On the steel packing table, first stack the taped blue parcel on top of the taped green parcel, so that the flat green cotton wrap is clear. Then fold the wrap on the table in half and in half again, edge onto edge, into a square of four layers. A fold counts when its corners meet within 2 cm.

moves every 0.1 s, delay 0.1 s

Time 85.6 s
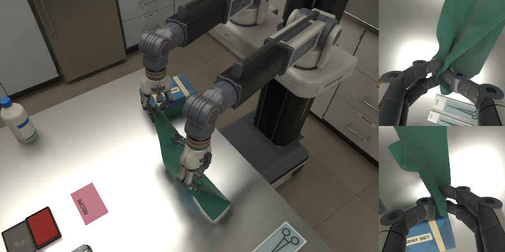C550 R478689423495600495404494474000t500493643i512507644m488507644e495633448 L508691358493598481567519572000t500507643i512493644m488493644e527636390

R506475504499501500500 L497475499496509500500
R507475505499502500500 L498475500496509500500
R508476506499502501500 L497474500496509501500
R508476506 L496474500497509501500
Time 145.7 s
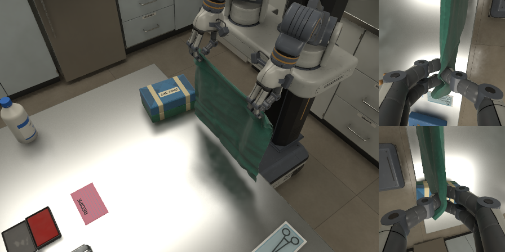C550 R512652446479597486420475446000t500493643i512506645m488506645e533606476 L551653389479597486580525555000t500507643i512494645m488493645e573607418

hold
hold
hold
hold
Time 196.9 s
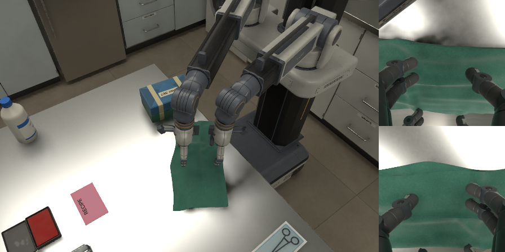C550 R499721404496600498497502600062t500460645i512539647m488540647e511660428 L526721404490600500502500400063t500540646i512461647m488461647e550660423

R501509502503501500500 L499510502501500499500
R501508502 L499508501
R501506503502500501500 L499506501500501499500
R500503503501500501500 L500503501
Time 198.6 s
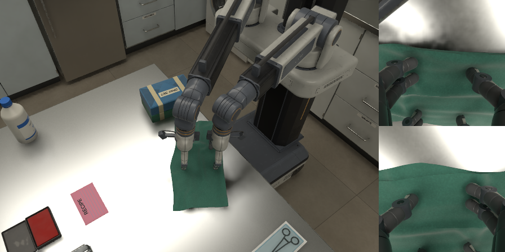C550 R499727404495600502498498600062t500460645i512539647m488540647e511665426 L525727404492600501502501400063t500540646i512461647m488461647e548665423

R500502501 L500501501
R500502501 L500501501
R500502501 L500501501
L500502501
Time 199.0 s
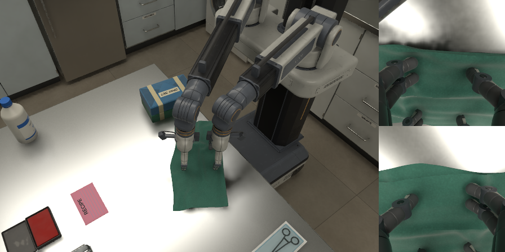C550 R499728404495600502498498600062t500460645i512539647m488540647e511666426 L525728404492600501502501400063t500541646i512461647m488461647e548666423

R500502501m500499500 Lt500499500
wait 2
R500503501
R500502501t500503500i500498500m500498500 Lt500498500i500502500m500502500
Rt500508499i500494499m500494499 Lt500492499i500506500m500506499
Rt500513498i500490499m500490499 Lt500487498i500510499m500510499
Rt500514498i500489499m500489499 Lt500485498i500511499m500511499
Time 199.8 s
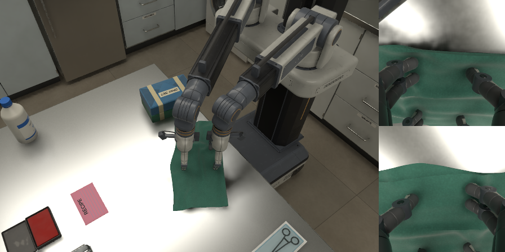C550 R499728405495600502498498600059t500462645i512537646m488538646e511666427 L525728405492600501502501400060t500539645i512462646m488463647e548666423

Rt500513498i500490499m500489499 Lt500487498i500512499m500510499
Rt500507500 Lm500508499
R501502501i500496500 L501501500t500497500
Rt500500501m500497501 Lt500500501i500503501m500503500
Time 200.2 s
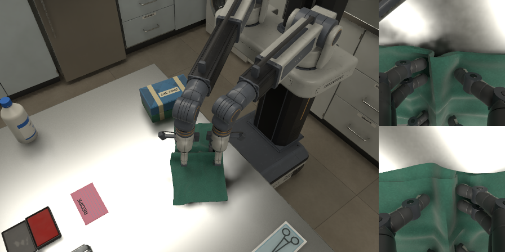C550 R499728405495600502498498600033t500477643i512526645m488527645e511667427 L525729405492600501502502400032t500523643i512474645m488475645e548666423

Rt500499501i500499501 L500501500m500501501
R500502501t500498502m500499502 Lt500502501i500500501m500500501
Rm500500501 L500502500t500502501
Rt500498501 Li500499501
Rt500497501i500501501m500501501 Lt500503501m500499500
Rt500495501i500503501m500503501 Lt500505502i500497502m500497501
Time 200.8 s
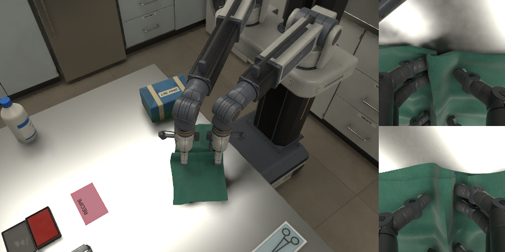C550 R499728405495600502498498600030t500477644i512524646m488524646e511667427 L525728405492600501502501400030t500523644i512477645m488477646e548666422

R500502500t500493501i500505500m500505501 Lt500507502i500494502m500494501
Rt500493501i500506500m500506501 L500501500t500507501i500493501m500494500
Rt500493501m500506501 Lt500507501i500493501
Rt500494501m500506501 Lt500507501i500493501
Rt500494501 Lt500506501i500494501m500499500
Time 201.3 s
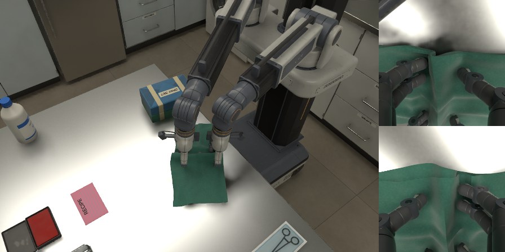C550 R499728405495600502498498600041t500471645i512530646m488528646e511666427 L525728404492600501502501400041t500529645i512472646m488471646e548666422

Rt500495501m500505501 Li500494502
Rt500501500i500498500m500500501 Lt500499500i500500501m500501500
Rt500507499i500494499m500495499 Lt500492499i500505500m500505500
Rt500512497i500491498m500491498 Lt500487497i500509498m500509498
Rt500513497i500491498m500490498 Lt500487497i500510498m500509498
Rt500510498i500492499m500491499 Lt500489497i500509498m500509498
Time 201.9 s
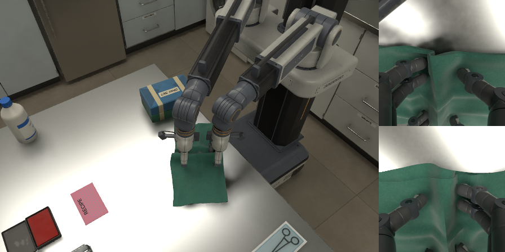C550 R499728405495600502498498600034t500474644i512525646m488526645e511667427 L525728405492600501502501400034t500525644i512474645m488474646e548666422

Rt500507499i500494499m500493500 Lt500493499i500507500m500507499
R501501501t500504500 Lm500504500
Rt500501501i500498500m500498501 L500501501t500500502i500501502m500501501
R501502501t500498502i500500501 Lt500502502
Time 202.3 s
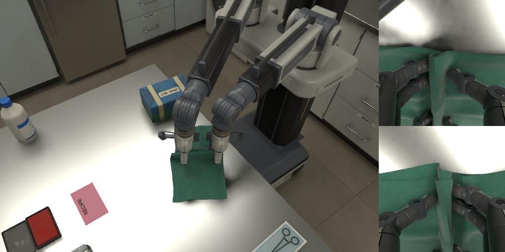C550 R499729405495600502498498600015t500485642i512517644m488517644e511667426 L525729404492600501502502400014t500515642i512483644m488483644e548666422

Rt500497502i500501502m500501502 Lt500503502m500499501
Rt500497502m500502502
Rt500496502i500501501 L500502500i500498502m500499501
Lt500503502i500497502
Rt500496502i500503501m500504502 Lt500504502i500496502m500498501
Ri500502501m500503502 Lt500502501i500497501m500500501
R500502500t500496502 L500502500t500499500i500500501m500502500
Rt500498501i500500501m500502501 Lt500495499i500503500m500505499
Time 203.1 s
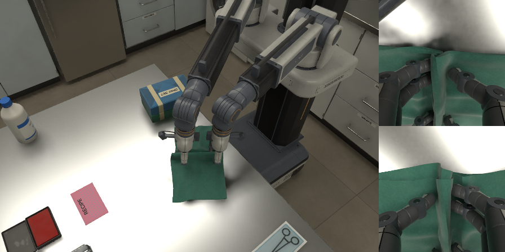C550 R499728405495600502498498600017t500483644i512518646m488516645e511667427 L525729405492600501502501400016t500516644i512484645m488482646e547666423

Rt500504499i500496499m500498500 Lt500491497i500506499m500508497
Rt500509497i500492497m500494498 Li500506499m500508497
Rt500510497i500491497m500492498 L500501500m500506499
Lt500499501i500501501m500502501
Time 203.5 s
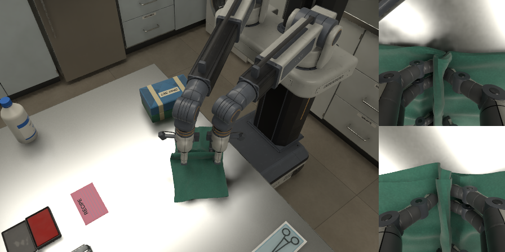C550 R499729405495600502498498600008t500488643i512513645m488513644e511667426 L525729405492600501502501400002t500508641i512490643m488489644e547667423

Ri500497500m500497500 Lt500502502i500498502m500499501
Rt500500501i500500501m500500501 Lt500503502m500498501
Rt500498502i500501502m500501502 Lt500503502
Rt500497502i500502501m500502502 Lt500503502i500497502m500498501
Ri500501501m500501502 Lm500499501
Rt500502499i500498499m500498500 Lt500498500i500500501m500502500
Rt500505498i500495498m500496499 Lt500495498i500503499m500505498
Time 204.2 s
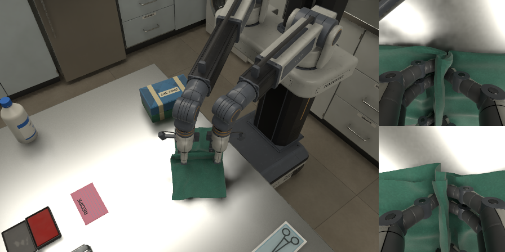C550 R499729405495600502498498600001t500491643i512510645m488509644e511667426 L525729404492600501502501400002t500509643i512491644m488489645e548666422

Rt500507497i500494498m500495498 Lt500492497i500505499m500507498
Li500506499m500507498
Rt500506498m500495499 Lt500493497
Ri500496499
Rt500506498 Lt500492497i500505499m500506498
Ri500495499
Rt500507497i500495498m500495498
Li500506498
R500500501i500495498 L501500501m500507497
R500498501 L501498501
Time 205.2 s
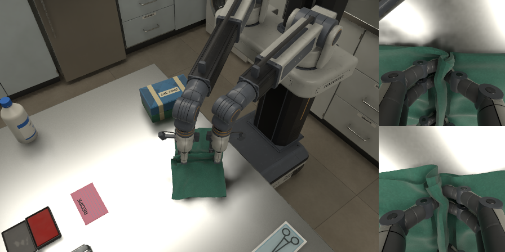C550 R499729405495600502498498600000t500493643i512508645m488508644e511667426 L525729404492600501502501400000t500507643i512493644m488492645e547666422

R500496502 L501495501t500492496
R500492502 L501492501
R500490503 L501490502
R500488502 L501489503
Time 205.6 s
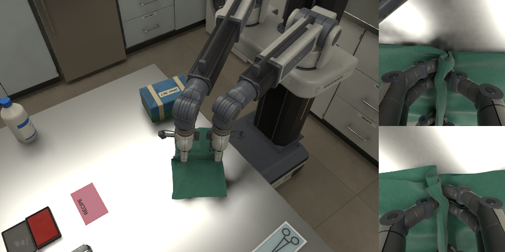C550 R499727405495600502498498600000t500493643i512508645m488508644e511666427 L525727404492600501502501400000t500507643i512493645m488492645e548665423

R500490502 L500491503
hold
hold
hold
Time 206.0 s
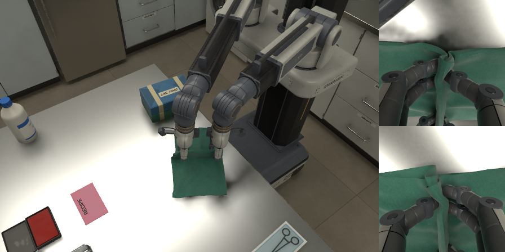C550 R499724405495600502498498600000t500493643i512508645m488508644e511663427 L525724405492600501502501400000t500507643i512493645m488492645e548663423

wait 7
R500498501 L501498501
R500496501 L501495501
R500492501 L501492501
R500489502 L501490502
R501488502 L501489502
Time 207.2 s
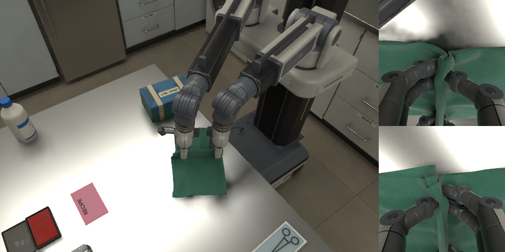C550 R499723405495600502498498600000t500493643i512508645m488508644e511662427 L525723405492600501502501400000t500507643i512493645m488492645e548662423

R500487503 L501487502
R499485503 L501485502
R499482504 L500484503
R500481504 L500483504
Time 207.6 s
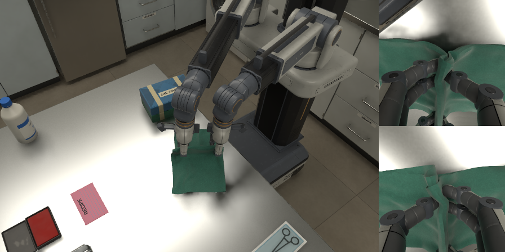C550 R499718406495600502498498600000t500493643i512508645m488508644e511658428 L525718405492600501502501400000t500507643i512493645m488492645e548658424

R501481503 L500482504
R501480503 L500480504
R501479503 L500478504
R500478504 L501477504
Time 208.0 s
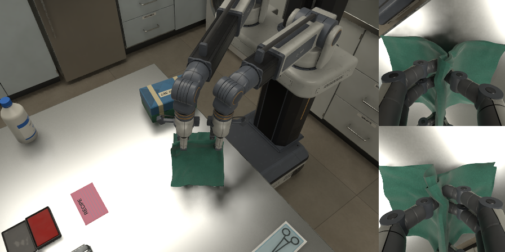C550 R499711407495600502498498600000t500493643i512508645m488508644e511652429 L525712407492600501502501400000t500507643i512493645m488492645e548653425

R500476504 L501476504
R500476505 L500475504
R500475505500501500500 L500474504
R499475506500502500500 L500475505500501500500
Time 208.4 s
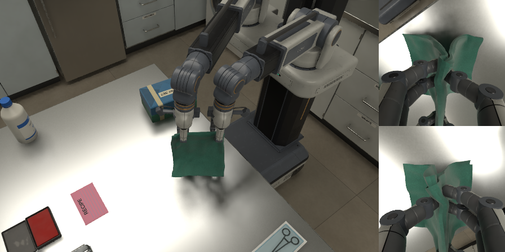C550 R499702408495600502498498600000t500493643i512508645m488508644e511644430 L525702408492600501502501400000t500507643i512493645m488492645e548645426

R499477507500503500500 L500477506500503500500
R499479509500505500500 L500478507500505500500
R498481512500506500500 L500480510500506500500
R497481515499506500500 L499482512500506500500
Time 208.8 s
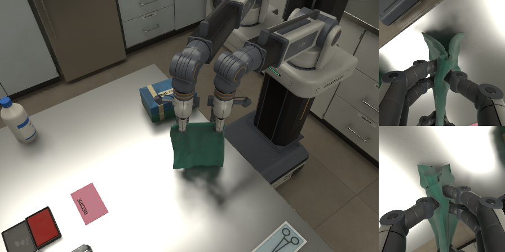C550 R499693411496600502502498600000t500493643i512508645m488508644e511637432 L525693410492600501498501400000t500507643i512493645m488492645e547638427

R497482518499505500500 L498484515500505500500
R498484520500505500500 L498484516500505500500
R498487522500506500500 L498486517500505500500
R497490523500506500500 L497489517499506500500
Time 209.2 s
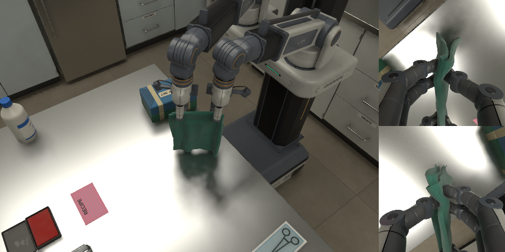C550 R498687417496600501510499600000t500493643i512508645m488508644e510631438 L524687415492600502490501400000t500507643i512493645m488492645e547633431

R497494522500505500500 L496493517499505500500
R498496521500505500500 L496496517500505500500
R500497520500505500500 L497498515500505500500
R500498520500505500500 L498498514500505500500
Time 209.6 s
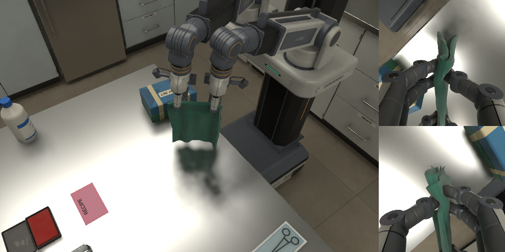C550 R497684426496600501518499598000t500493643i512508645m488508644e509629446 L522684422492600502483500401000t500507643i512493645m488492645e546631436

R499498519500504500500 L498498513500504500500
R498498518500504500500 L497498513500504500500
R498498517500504500500 L497498512500504500500
R499498517500503500500 L498498511500503500500
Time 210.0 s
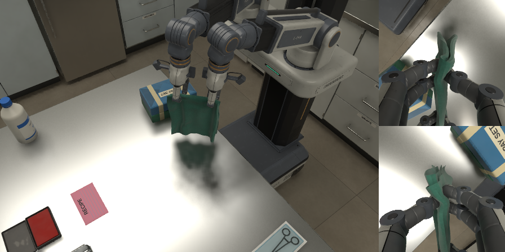C550 R496684433496600501524500597000t500493643i512508645m488508644e509629454 L521684427492600502477500403000t500507643i512493645m488492645e545631441

R500498515500503500500 L499499510500503500500
R500498513 L499499510500503500500
R499499510500502500500 L499499508
R499499509500502500500 L499499506500502500500
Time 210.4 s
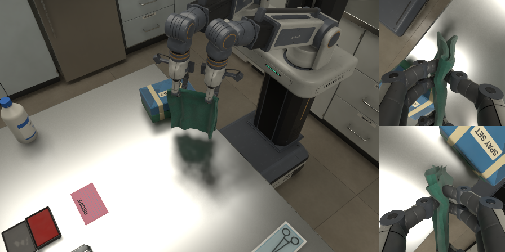C550 R496684439496600501528500596000t500493643i512508645m488508644e509629459 L520684431493600502472500404000t500507643i512493645m488492645e544631444

hold
R500498503
hold
hold
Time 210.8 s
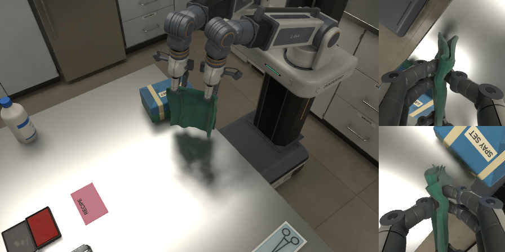C550 R495684441496600502529500596000t500493643i512508645m488508644e509629461 L520684432493600502471500404000t500507643i512493645m488492645e544631445

hold
hold
hold
hold
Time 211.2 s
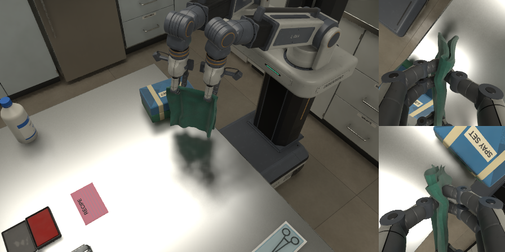C550 R495683441496600502529500596000t500493643i512508645m488508644e509629461 L520684432493600502471500404000t500507643i512493645m488492645e544631445

hold
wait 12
R500504500 L501503501
R500508499 L500507501
R499511496 L500511499
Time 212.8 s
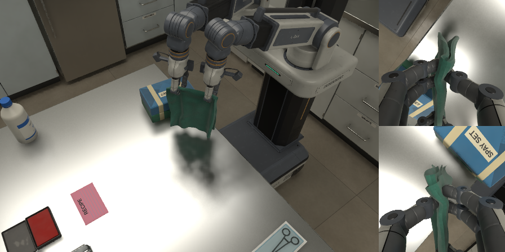C550 R495685441496600502529500596000t500493643i512508645m488508644e509629461 L520685432493600502471500404000t500507643i512493645m488492645e544631445

R499511494 L499511497
R498512492 L498511494
R498511490 L497510491
R497509488 L497508488500500501500
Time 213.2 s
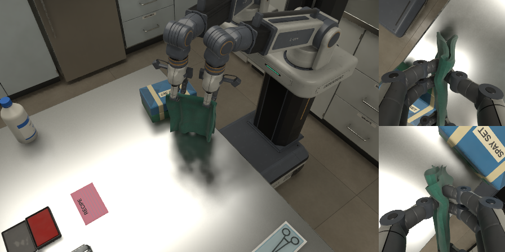C550 R494690438496600502529499596000t500493643i512508645m488508644e508634459 L519690430493600502471500404000t500507643i512493645m488492645e543635444

R496507486 L497506486
R495504483499500500500 L496504484
R495502482 L495503482
R494501483 L494502482
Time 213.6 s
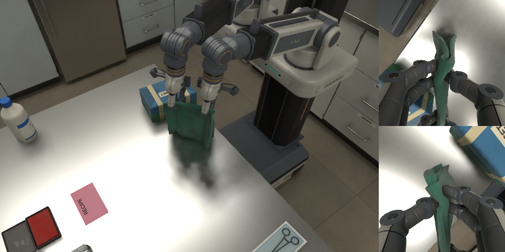C550 R493693431496600501529500596000t500493643i512508645m488508644e506636453 L517693424492600503471500404000t500507643i512493645m488492645e542638439

R494501484 L495501482
R495502484 L496502484
R496503485 L496503486
R496503485 L496504487
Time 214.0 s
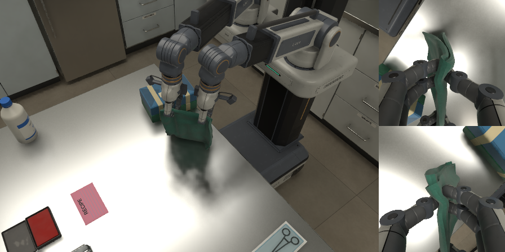C550 R490694424497600501529500596000t500493643i512508645m488508644e504637446 L515694417492600503471500404000t500507643i512493645m488492645e539638432

R496503486 L496503487
R497503488499500501500 L497502489
R497503491 L497501491499500500500
R499501495 L498500495
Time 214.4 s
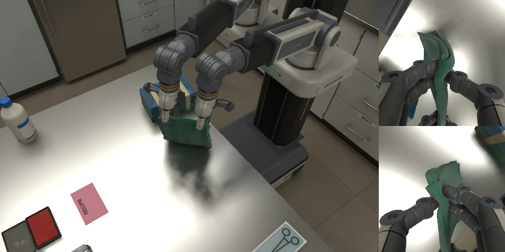C550 R489696419496600501529501596000t500493643i512508645m488508644e502639440 L513696411492600503471500404000t500507643i512493645m488492645e537640427

hold
L501499501
hold
hold
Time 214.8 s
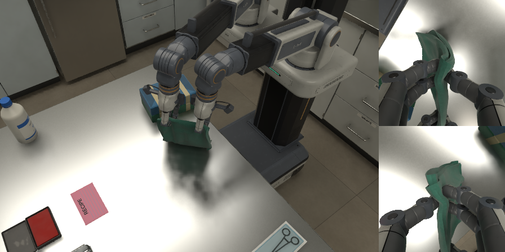C550 R488696417496600501529501596000t500493643i512508645m488508644e502639439 L513696410492600502471500404000t500507643i512493645m488492645e536640426

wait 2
R498500499 L500500498499500501500
R497502497498500501500 L499503495498500501500
R496504495497500501500 L499505493497500501500
R497504494496500501500 L500506493496500501500
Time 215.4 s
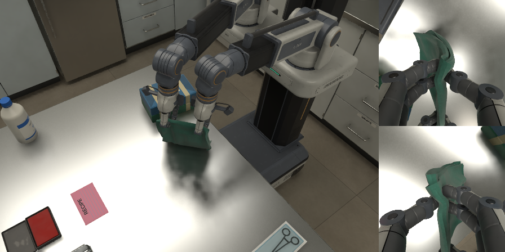C550 R487697416495600499529502596000t500493643i512508645m488508644e501640439 L512697409491600500471498404000t500507643i512493645m488492645e537641425

R497505493496500501500 L500507491496499501500
R497506492496500501500m500494498 L499508490496499501500
R497507491496500502500 L498508489495500501500
R497508489495500502500 L498509489495500502500
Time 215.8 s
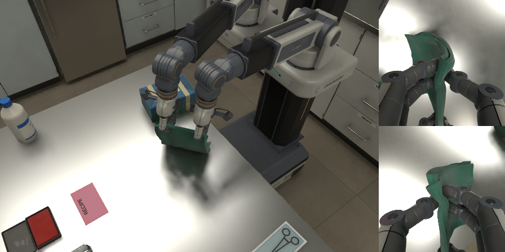C550 R486700413494600494529507595000t500493643i512508645m488508644e501642439 L511701405490599495471492405000t500507643i512493645m488492645e536644425

R497509489495500502500t500507497 L498510489495500502500
R497510489495500501500m500494498 L498511489495499502500
R497511489494500502500 L497511488494499501500
R496512489494500502500i500494498 L498512488494500502500
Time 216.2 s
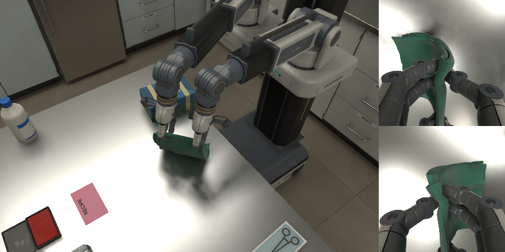C550 R485705408492599488529514595000t500493643i512508645m488508645e501646437 L510705400488599488472485405000t500507643i512493645m488492645e536647424

R496512490494500502500 L498512489494500502500
R495512490494500502500 L498512489494500502500
R495512489494500502500t500508497 L497512489494500501500
R495512488494500502500 L497512488494500502500
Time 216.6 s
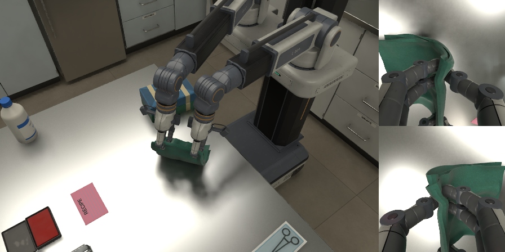C550 R483710403489597480528523593000t500493643i512507645m488508645e501651437 L508711395485597481472477407000t500507643i512493645m488492645e536653424

R496512487495500502500 L497511488494499502500
R497511488495500502500m500493498 L497510488495499502500
R497510489495500501500t500508496 L497509489495500501500
R498510491495500501500i500493497 L498510490495500501500
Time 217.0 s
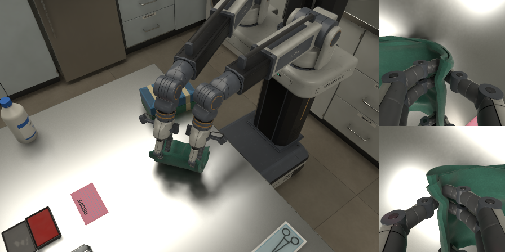C550 R482715397487595473528530591000t500493644i512507645m488508645e501657436 L506716389483595474473470408000t500507643i512493645m488492645e536658423

R497509491495500502500t500509496 L499510491495500502500
R497508492495500502500m500493497 L500510491495499502500
R497508493495500501500 L500509492496499501500
R498509495496500501500 L499508494496500501500
